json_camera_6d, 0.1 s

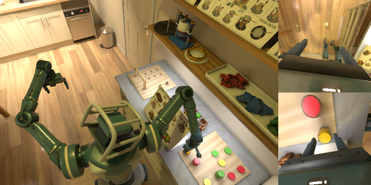R 355 416 1199, -1 61 79, -89 36 -29, 58. L -536 -22 1096, -1 62 79, 95 -24 20, 110. Base. Camera 1274, 1 -62 -79
{"right": {"position": [0.355, 0.416, 1.199], "rotation": [0.462, 0.703, -0.541, -0.887, 0.359, -0.291], "gripper": 0.058}, "left": {"position": [-0.536, -0.022, 1.096], "rotation": [-0.309, -0.752, 0.583, 0.951, -0.236, 0.200], "gripper": 0.110}, "base": [0.000, 0.000, 0.000]}

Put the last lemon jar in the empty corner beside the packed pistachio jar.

{"right": {"position": [0.355, 0.416, 1.199], "rotation": [0.462, 0.702, -0.542, -0.887, 0.354, -0.298], "gripper": 0.030}, "left": {"position": [-0.536, -0.022, 1.096], "rotation": [-0.309, -0.752, 0.582, 0.951, -0.236, 0.200], "gripper": 0.110}, "base": [0.000, 0.000, 0.000]}
